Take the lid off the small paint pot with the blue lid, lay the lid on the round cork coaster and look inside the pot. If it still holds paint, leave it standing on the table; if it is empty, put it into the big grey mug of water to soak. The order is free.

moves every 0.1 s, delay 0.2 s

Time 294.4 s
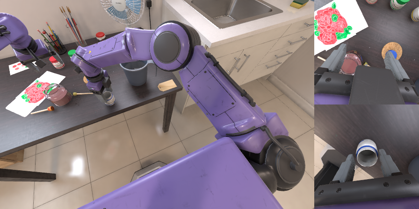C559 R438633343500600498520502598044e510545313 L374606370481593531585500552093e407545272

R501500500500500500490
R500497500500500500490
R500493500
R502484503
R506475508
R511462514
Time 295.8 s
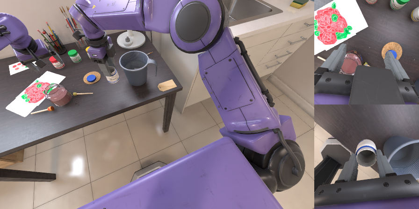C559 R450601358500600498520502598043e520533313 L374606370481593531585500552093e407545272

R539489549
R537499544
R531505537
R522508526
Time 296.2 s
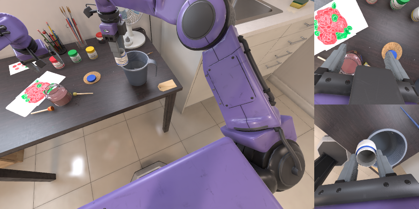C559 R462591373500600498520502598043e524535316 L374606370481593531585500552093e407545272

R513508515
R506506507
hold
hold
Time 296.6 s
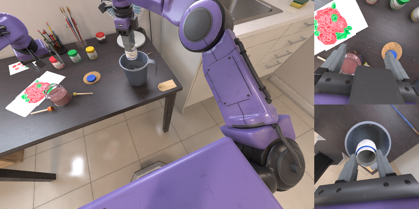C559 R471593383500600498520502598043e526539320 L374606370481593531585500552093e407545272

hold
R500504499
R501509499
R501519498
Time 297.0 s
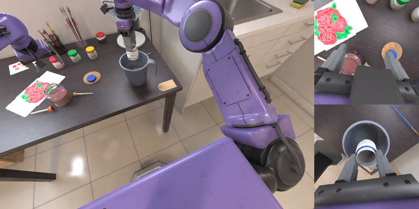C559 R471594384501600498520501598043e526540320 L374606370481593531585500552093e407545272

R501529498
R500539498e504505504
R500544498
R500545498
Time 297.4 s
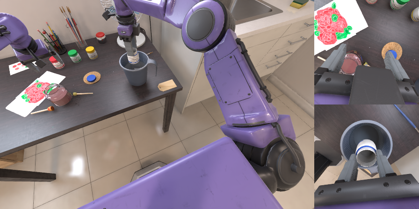C559 R471601383501600498520501598043e528540321 L374606370481593531585500552093e407545272

R501543498
R501540499
R502537499
R501533500
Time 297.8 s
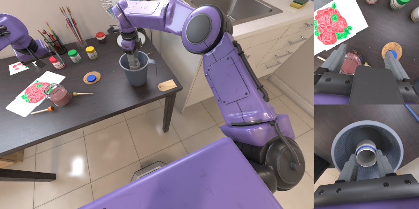C559 R471616383501600498520502598043e529543323 L374606370481593531585500552093e407545272

R500530500
R499525500
R499519499
R499513499
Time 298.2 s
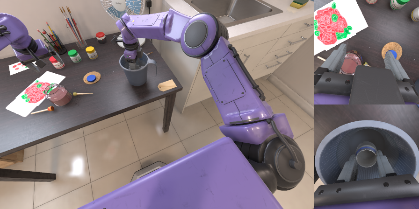C559 R472627383501600498520502598044e529548325 L374606370481593531585500552093e407545272

R499508499
hold
R500501500500500500516
R500500500
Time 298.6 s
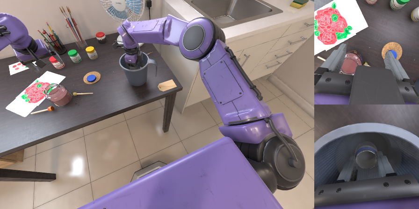C559 R471632382501600498520501598044e528551326 L374606370481593531585500552093e407545272

hold
hold
hold
R500496500
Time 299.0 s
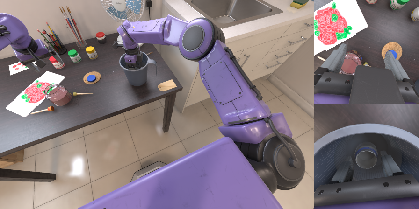C559 R471632383501600498520502598060e528551326 L374606370481593531585500552093e407545272

R501492500
R501482500
R502472500
R501458501
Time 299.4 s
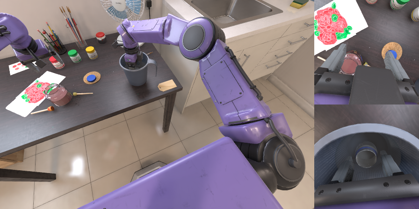C559 R471630382501600498520502598060e528550326 L374606370481593531585500552093e407545272

R501448501500500500511e500477490
R501439501e498476488
R501436500500500500527
R500438500
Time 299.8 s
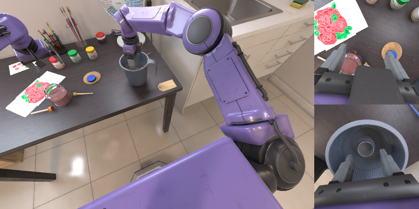C559 R472616383500600499520501598071e529545324 L374606370481593531585500552093e407545272

R499445500500500500507
R498459500
R499473499
R499486499
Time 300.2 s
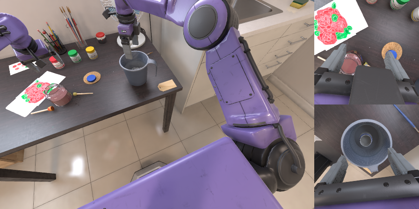C559 R472596383500600499520501598094e528538321 L374606370481593531585500552093e407545272

R500493500
R500498500
hold
hold
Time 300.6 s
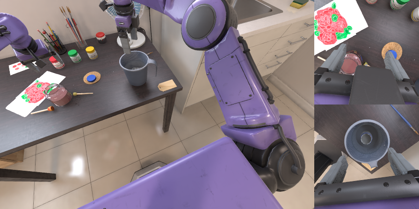C559 R471591383500600499520501598094e527537319 L374606370481593531585500552093e407545272

hold
hold
hold
hold
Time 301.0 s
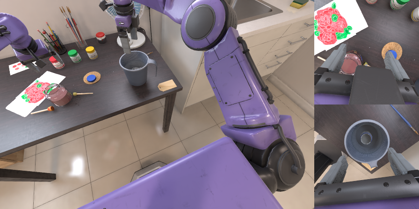C559 R471591383500600499520501598094e527538319 L374606370481593531585500552093e407545272

hold
hold
hold
hold
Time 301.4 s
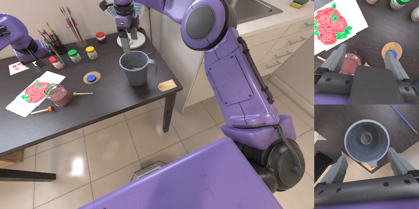C559 R471591383500600499520501598094e527538319 L374606370481593531585500552093e407545272

hold
hold
hold
hold
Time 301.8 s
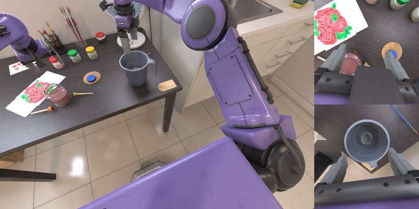C559 R471591383500600499520501598094e527538319 L374606370481593531585500552093e407545272

hold
hold
hold
hold
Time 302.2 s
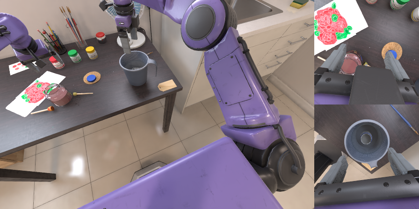C559 R471591383500600499520501598094e527538319 L374606370481593531585500552093e407545272

done
